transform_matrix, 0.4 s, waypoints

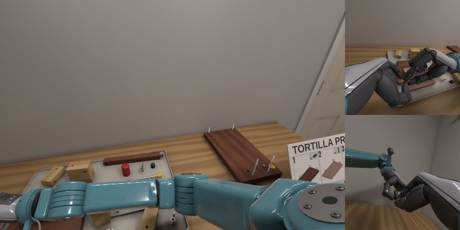R 560 131 152, 27 77 -58, 63 31 71, 0, tips 15 35 124, 16 54 126, 6 45 64. L 562 143 132, -50 -55 -66, -84 48 24, 12, tips 18 -28 106, 18 -66 108, 7 -44 72. Base. Head -44 29. Camera 139 -64 515, 63 -62 -48, -70 -71 0
right matrix: -0.729 0.629 0.270 0.560 0.554 0.311 0.772 0.131 0.402 0.713 -0.575 0.152; gripper: 0.000; thumb: 0.015 0.035 0.124; index: 0.016 0.054 0.126; middle: 0.006 0.045 0.064
left matrix: -0.181 -0.845 -0.503 0.562 -0.684 0.476 -0.553 0.143 0.707 0.244 -0.664 0.132; gripper: 0.012; thumb: 0.018 -0.028 0.106; index: 0.018 -0.066 0.108; middle: 0.007 -0.044 0.072
base: 0.000 0.000 0.000
head: -0.776 0.498

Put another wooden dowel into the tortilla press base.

right matrix: -0.729 0.629 0.270 0.560 0.554 0.311 0.772 0.131 0.402 0.712 -0.575 0.152; thumb: 0.016 0.042 0.123; index: 0.017 0.047 0.123
left matrix: -0.182 -0.845 -0.503 0.572 -0.683 0.477 -0.553 0.161 0.707 0.244 -0.664 0.136; thumb: 0.018 -0.027 0.106; index: 0.018 -0.066 0.107; middle: 0.007 -0.043 0.074
